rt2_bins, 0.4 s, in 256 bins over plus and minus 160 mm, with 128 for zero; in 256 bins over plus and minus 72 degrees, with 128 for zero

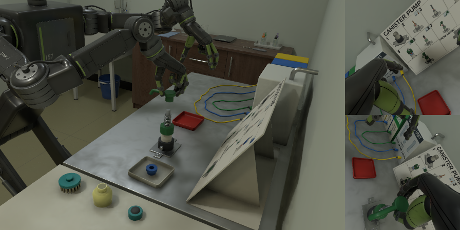R 544 12 211, 0 0 -100, 68 73 0, 29, tips 13 25 124, 23 67 125, 5 69 125, -10 43 56, -22 42 51. L 553 205 259, 0 0 -100, -100 0 0, 96, tips 15 12 123, 24 -105 124, 6 -106 125, -10 -40 67, -22 -38 63. Base. Camera 910 -747 563, -37 81 -46, 89 45 7

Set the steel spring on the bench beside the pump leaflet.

0 117 115 129 128 128 124 217 128 115 137 129 135 132 128 135 131 128 128 128 128 128 128 127 119 126 128 128 125 60 128 115 129 128 141 129 128 140 128 128 128 127 129 127 127 128 128 128
